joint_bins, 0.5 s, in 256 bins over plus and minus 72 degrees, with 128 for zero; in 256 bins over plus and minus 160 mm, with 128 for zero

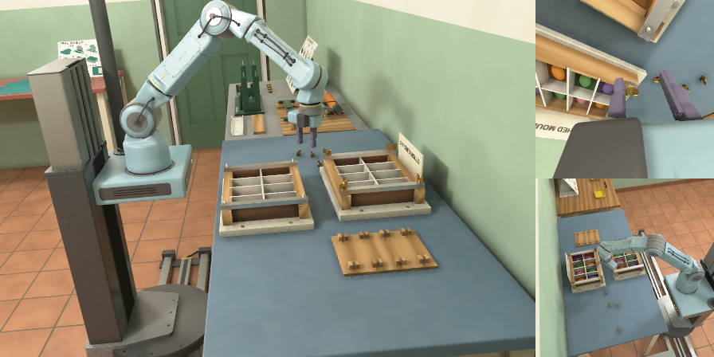R joints 4 41 -27 89 4 65 87, 584 -207 128, 0 0 -100, -61 79 0, 44. Torso joints 530. Base. Camera 404 -1569 603, 3 92 -39, 100 -6 -7

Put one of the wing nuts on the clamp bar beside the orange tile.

105 137 118 125 141 127 177 154 128 128 128 128
